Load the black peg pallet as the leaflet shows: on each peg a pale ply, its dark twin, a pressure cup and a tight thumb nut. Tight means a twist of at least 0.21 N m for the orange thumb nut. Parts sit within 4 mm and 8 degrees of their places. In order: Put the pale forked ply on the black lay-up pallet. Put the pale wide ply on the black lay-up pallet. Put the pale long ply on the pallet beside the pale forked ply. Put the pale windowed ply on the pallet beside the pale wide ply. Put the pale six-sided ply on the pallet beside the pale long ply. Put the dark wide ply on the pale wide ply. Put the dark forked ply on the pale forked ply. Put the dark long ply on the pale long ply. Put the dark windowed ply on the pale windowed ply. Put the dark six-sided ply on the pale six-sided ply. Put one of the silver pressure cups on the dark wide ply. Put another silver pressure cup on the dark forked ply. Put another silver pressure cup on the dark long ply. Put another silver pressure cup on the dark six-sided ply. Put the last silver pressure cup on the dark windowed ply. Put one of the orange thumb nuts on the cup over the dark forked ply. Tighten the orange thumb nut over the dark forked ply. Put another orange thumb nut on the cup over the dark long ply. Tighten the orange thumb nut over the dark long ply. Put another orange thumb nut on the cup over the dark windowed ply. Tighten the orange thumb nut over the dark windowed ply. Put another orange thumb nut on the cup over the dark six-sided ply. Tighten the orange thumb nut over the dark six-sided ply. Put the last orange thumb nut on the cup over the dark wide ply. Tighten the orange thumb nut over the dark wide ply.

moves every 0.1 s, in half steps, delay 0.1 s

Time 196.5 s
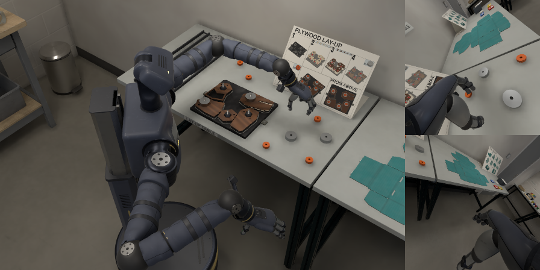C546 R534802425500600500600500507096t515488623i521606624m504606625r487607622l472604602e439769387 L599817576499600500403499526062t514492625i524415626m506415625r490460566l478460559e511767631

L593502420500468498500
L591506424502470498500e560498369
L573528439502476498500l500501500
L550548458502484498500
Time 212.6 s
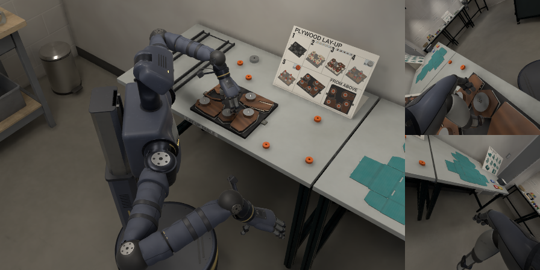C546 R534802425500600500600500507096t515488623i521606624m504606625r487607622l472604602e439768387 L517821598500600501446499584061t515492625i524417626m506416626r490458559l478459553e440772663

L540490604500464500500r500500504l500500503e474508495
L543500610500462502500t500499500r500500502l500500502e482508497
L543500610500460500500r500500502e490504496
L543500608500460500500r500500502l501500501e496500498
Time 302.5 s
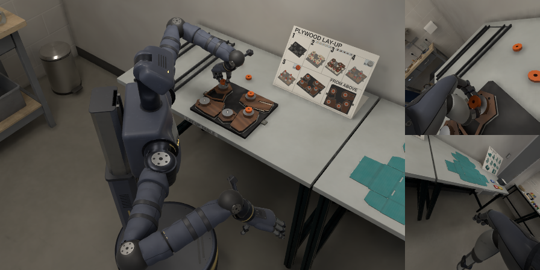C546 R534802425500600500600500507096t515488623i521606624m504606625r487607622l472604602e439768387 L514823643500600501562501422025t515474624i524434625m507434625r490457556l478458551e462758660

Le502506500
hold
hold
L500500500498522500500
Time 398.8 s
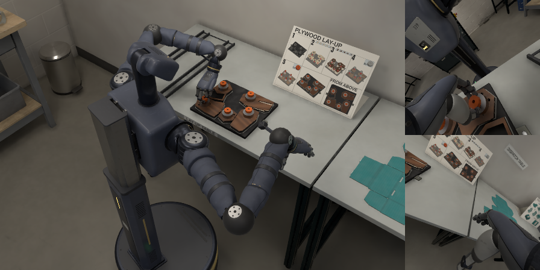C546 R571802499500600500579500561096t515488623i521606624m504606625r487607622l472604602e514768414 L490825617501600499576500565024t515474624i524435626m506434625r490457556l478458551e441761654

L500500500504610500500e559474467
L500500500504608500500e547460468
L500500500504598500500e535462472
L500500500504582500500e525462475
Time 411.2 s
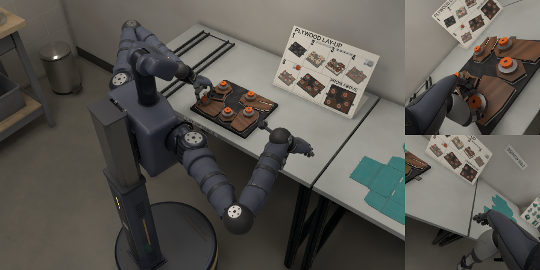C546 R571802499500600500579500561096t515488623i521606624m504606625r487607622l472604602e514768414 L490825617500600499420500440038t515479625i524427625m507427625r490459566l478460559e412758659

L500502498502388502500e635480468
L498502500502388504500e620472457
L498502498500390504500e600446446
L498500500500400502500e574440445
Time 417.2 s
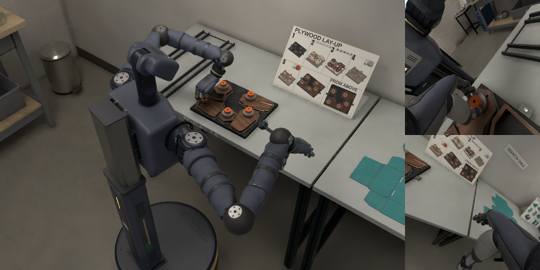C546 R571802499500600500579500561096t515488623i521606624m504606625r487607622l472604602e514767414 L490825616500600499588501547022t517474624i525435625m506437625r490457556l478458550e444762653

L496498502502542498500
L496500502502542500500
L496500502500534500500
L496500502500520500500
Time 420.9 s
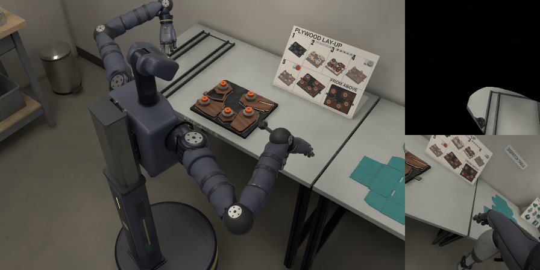C546 R571802499500600500579500561096t515488623i521606624m504606625r487607622l472604602e514768414 L447791660500600500497500600071t515496624i523411626m506411625r490460566l479461560e381759654

hold
hold
hold
hold
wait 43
done
